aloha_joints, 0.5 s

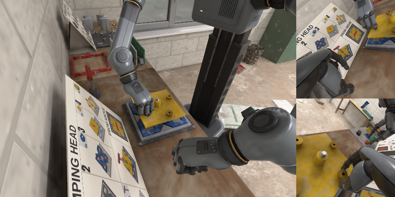R joints 91 18 -134 51 12 41 81, 616 62 859, 0 -1 -100, 1 100 -1, 12, tips 16 26 124, 25 65 125, 6 44 75, -13 40 66. L joints 70 58 -99 43 -23 53 96, 686 327 915, 0 0 -100, -57 82 0, 24, tips 17 -19 124, 26 -74 125, 6 -44 75, -13 -41 66. Torso joints 688. Camera 906 402 1324, -51 -55 -66, -75 66 2
[1.217, 1.017, -1.735, 0.759, -0.402, 0.917, 1.670, 0.25, 0.017, -0.019, 0.124, 0.026, -0.074, 0.125, 0.006, -0.044, 0.075, -0.013, -0.041, 0.066, 1.585, 0.315, -2.342, 0.892, 0.216, 0.709, 1.412, 0.12, 0.016, 0.026, 0.124, 0.025, 0.065, 0.125, 0.006, 0.044, 0.075, -0.013, 0.040, 0.066, 0.688]

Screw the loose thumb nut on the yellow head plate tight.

[1.215, 1.017, -1.734, 0.757, -0.400, 0.918, 1.668, 0.25, 0.017, -0.019, 0.124, 0.026, -0.074, 0.125, 0.006, -0.044, 0.075, -0.013, -0.041, 0.066, 1.781, 0.393, -2.366, 1.475, 0.499, -0.254, 2.015, 0.00, 0.020, 0.048, 0.117, 0.024, 0.046, 0.119, 0.006, 0.044, 0.070, -0.013, 0.040, 0.061, 0.688]
